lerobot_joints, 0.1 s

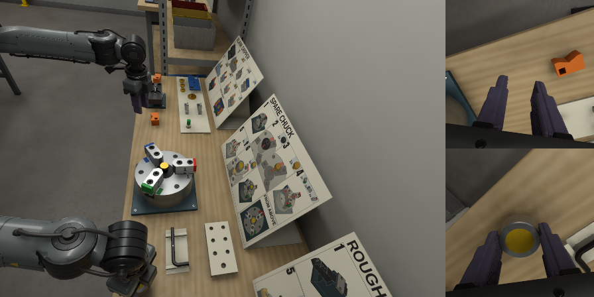R joints -16 0 4 95 -6 -78 29, 320 -268 45, 0 0 -100, 46 89 0, 46. L joints -26 -4 8 118 -3 -91 -31, 276 279 143, 0 0 -100, 43 90 0, 30. Torso joints 698. Base. Camera 404 -433 663, 20 68 -70, 98 -13 15
{"right_j1.pos": -16.4, "right_j2.pos": 0.2, "right_j3.pos": 4.1, "right_j4.pos": 94.8, "right_j5.pos": -5.9, "right_j6.pos": -78.4, "right_j7.pos": 29.1, "right_grip.pos": 49, "left_j1.pos": -26.5, "left_j2.pos": -3.8, "left_j3.pos": 7.7, "left_j4.pos": 118.0, "left_j5.pos": -2.8, "left_j6.pos": -91.0, "left_j7.pos": -31.4, "left_grip.pos": 32, "t1.pos": 698.5, "forward.pos": 0.0, "left.pos": 0.0, "turn_left.pos": 0.0}

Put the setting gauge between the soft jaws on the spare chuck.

{"right_j1.pos": -17.2, "right_j2.pos": 0.7, "right_j3.pos": -0.6, "right_j4.pos": 101.4, "right_j5.pos": -3.6, "right_j6.pos": -84.3, "right_j7.pos": 31.6, "right_grip.pos": 39, "left_j1.pos": -26.5, "left_j2.pos": -3.8, "left_j3.pos": 7.6, "left_j4.pos": 118.0, "left_j5.pos": -2.8, "left_j6.pos": -91.0, "left_j7.pos": -31.4, "left_grip.pos": 32, "t1.pos": 698.6, "forward.pos": 0.1, "left.pos": 0.2, "turn_left.pos": 0.0}
